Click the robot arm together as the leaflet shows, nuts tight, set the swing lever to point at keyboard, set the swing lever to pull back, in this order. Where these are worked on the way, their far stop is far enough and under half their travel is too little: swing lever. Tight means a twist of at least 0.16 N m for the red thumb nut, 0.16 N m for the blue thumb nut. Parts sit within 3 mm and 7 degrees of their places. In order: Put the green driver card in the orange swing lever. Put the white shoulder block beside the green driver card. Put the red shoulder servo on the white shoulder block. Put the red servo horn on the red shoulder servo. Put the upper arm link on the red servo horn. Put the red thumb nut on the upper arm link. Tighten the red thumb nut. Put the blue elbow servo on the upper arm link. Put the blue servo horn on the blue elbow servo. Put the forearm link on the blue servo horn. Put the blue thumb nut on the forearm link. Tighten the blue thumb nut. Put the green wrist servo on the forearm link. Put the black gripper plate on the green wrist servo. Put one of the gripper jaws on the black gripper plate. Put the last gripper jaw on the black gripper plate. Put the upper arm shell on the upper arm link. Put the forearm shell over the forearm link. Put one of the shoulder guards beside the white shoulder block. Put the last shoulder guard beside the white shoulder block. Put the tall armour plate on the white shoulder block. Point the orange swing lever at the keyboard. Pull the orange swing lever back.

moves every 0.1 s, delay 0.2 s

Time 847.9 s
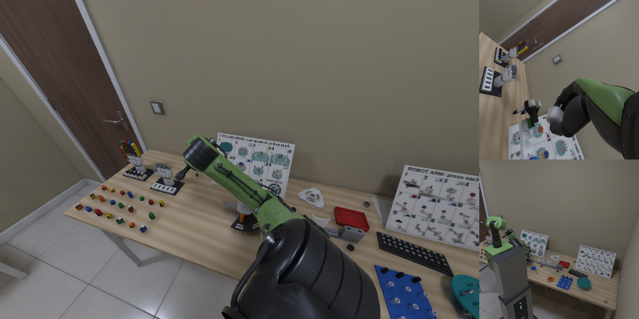C538 R466591377515581557442461571029t515523624i523568626m506567625r490543555e528611330 E445538

R504501542516490495500
R504501537516489494500
R504501533515487494500
R503501529513486494500
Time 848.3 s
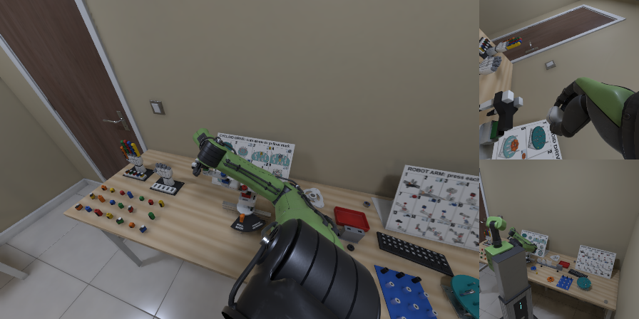C538 R468591396512565575431452554029t515523624i523568626m506567625r490543555e544602333 E445538

R503501526511485493500
R502501521510485493500
R502501518508484492500
R501501514506483492500
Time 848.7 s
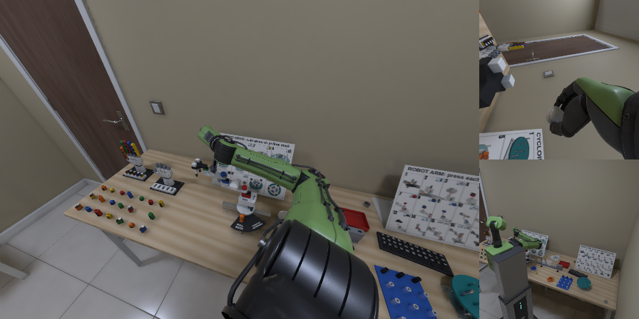C538 R469591407502551586417452530029t515523624i523568626m506567625r490543555e557589335 E445538

R500502511505483492500
R499502508504483492500
R498503505503483491500
R499503502502483491500
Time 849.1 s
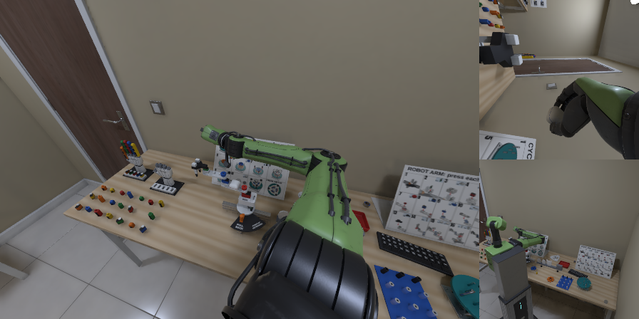C538 R468592412486545588408461505029t515523624i523568626m506567625r490543555e563574337 E445538

R499503500501483491500
R499503498500483491500
R499505497498484490500
R499504495498484490500
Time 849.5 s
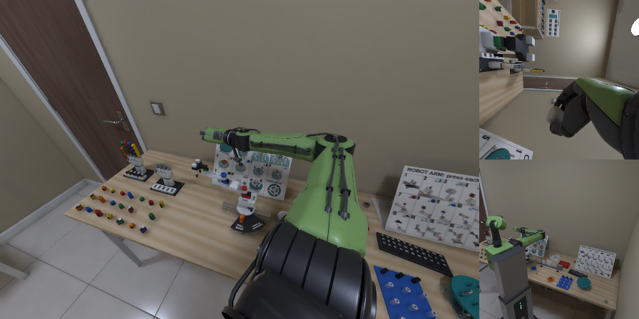C538 R467594412470546584405474481029t515523624i523568626m506567625r490543555e564561339 E445538

R500503492497484490500
R501502491496484490500
R502503489496484490500
R501504488495484490500
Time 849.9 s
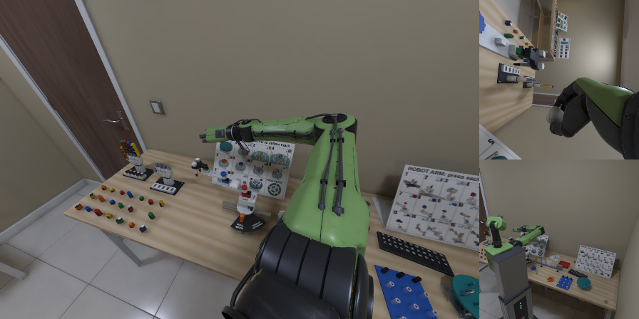C538 R467596409459554574409486460029t515523624i523568626m506567625r490543555e560548340 E445538

R502502488495485489500
R502501487494485489500
R502501485494486489500
R503500484493486489500
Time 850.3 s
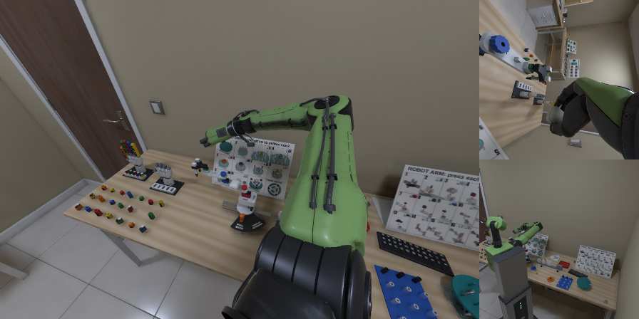C538 R467597404453565560419496441029t515523624i523568626m506567625r490543555e554538342 E445538

R503500484493486489500
R503499483493486488500
R503498482492487488500
R504497482492487488500
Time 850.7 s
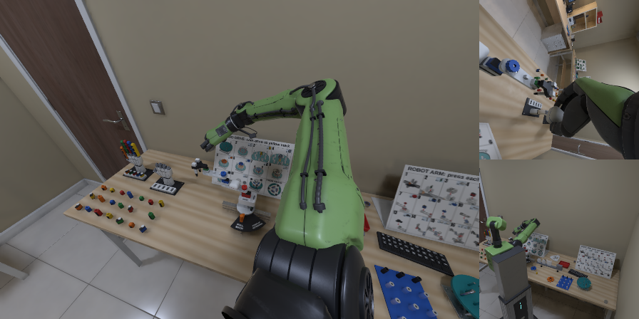C538 R469597396454578543433501426029t515523624i523568626m506567625r490543555e545530343 E445538

R504497482492487488500
R504496482492488488500
R504495482491488488500
R504493481491489487500
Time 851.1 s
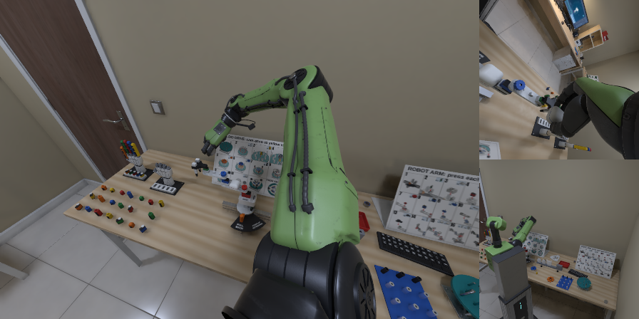C538 R471597388462589526448502415029t515523624i523568626m506567625r490543555e535525343 E445538

R503494481491489487500
R503498481491488487500
R503506482492489488500
R501521487496493492500
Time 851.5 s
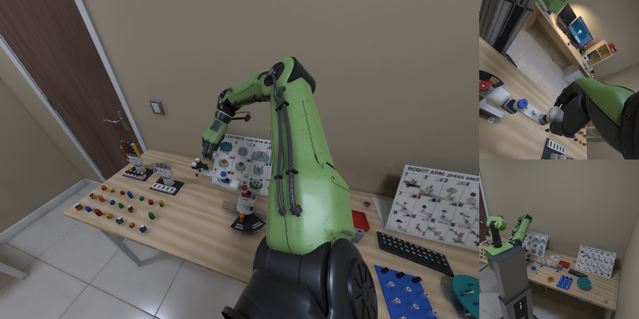C538 R473595380476597509463499407029t515523624i523568626m506567625r490543555e524522343 E445538

R501533493500497497500
R502533497502499501500
R501525499503500502500
R500513500
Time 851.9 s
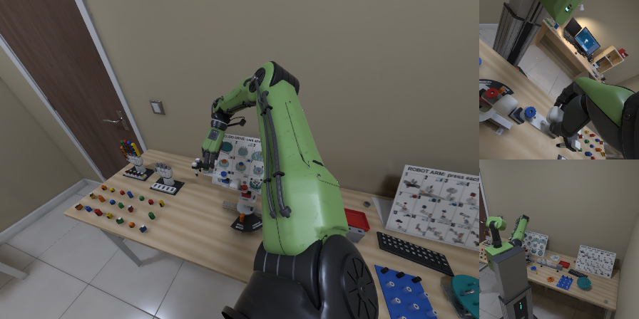C538 R474606376482598505469499405029t515523624i523568626m506567625r490543555e519525345 E445538

hold
hold
hold
hold
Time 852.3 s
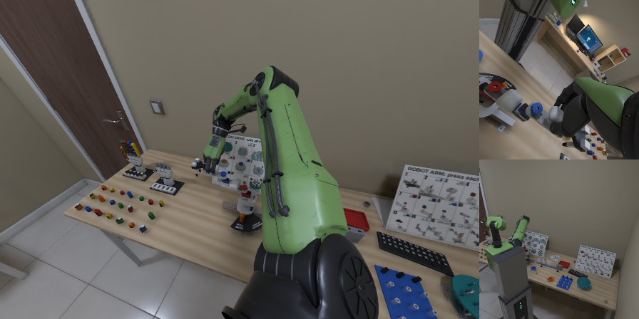C538 R474609376481598507469501405029t515523624i523568626m506567625r490543555e520526345 E445538

hold
hold
R499500499
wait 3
R499493502500500499500
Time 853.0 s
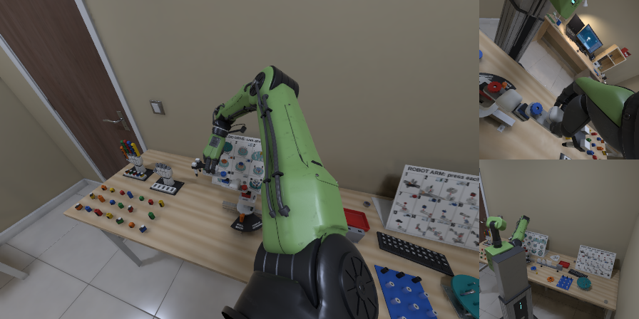C538 R473609376481598507469501405029t515523624i523568626m506567625r490543555e520526345 E445538

R498488503
R498490502
hold
hold
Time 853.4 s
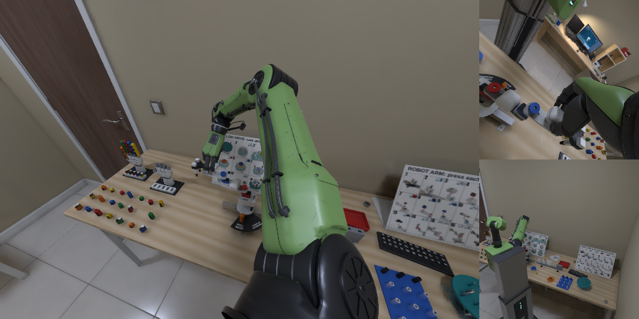C538 R473606377482598507469501405029t515523624i523568626m506567625r490543555e519525345 E445538

hold
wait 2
R500505500e499505500
R500513500e498513500
R500518500e499519500
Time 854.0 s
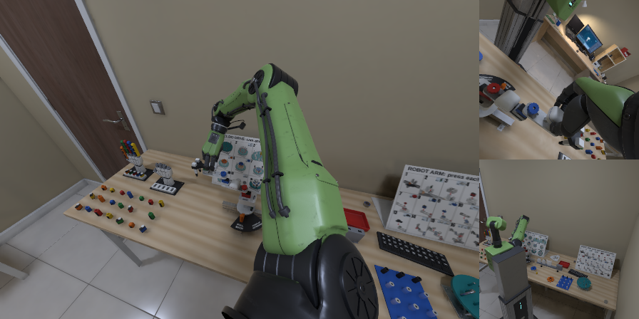C538 R473606377482598507469501405029t515523624i523568626m506567625r490543555e519525345 E445538

R499517500e499518500
R499511500e499512500
hold
hold
